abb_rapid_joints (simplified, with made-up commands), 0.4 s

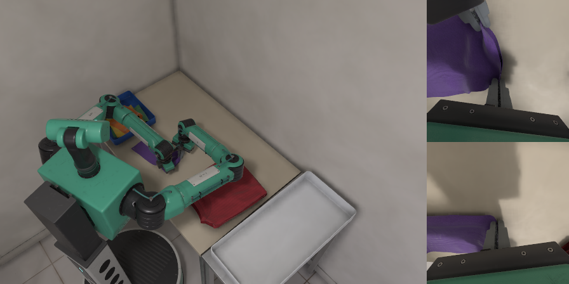R joints 77 21 -97 89 -86 79 64, 532 -26 15, -26 9 -96, 3 -99 -10, 3. L joints 75 14 -100 111 -111 89 -109, 420 -17 14, 5 9 -99, -47 -87 -11, 2. Torso joints 641. Base. Camera -304 -755 1543, 52 33 -79, 53 -85 0
T_ROB_R: MoveAbsJ [77.4,21.4,-97.1,89.4,-85.6,79.1,64.4], v10, fine, tool0;
T_ROB_R: g_MoveTo 3.2;
T_ROB_L: MoveAbsJ [74.8,14.0,-100.1,111.2,-111.2,88.7,-108.6], v10, fine, tool0;
T_ROB_L: g_MoveTo 2.1;
Set_torso [641.2];
Set_base [0.0,0.0,0.0];

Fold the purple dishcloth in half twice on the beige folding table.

T_ROB_R: MoveAbsJ [78.5,20.4,-97.2,89.5,-85.8,80.1,67.6], v30, fine, tool0;
T_ROB_R: g_MoveTo 5.0;
T_ROB_L: MoveAbsJ [74.8,15.9,-98.5,112.4,-109.8,88.3,-106.9], v30, fine, tool0;
T_ROB_L: g_MoveTo 0.0;
Set_base [-0.1,0.0,0.0];
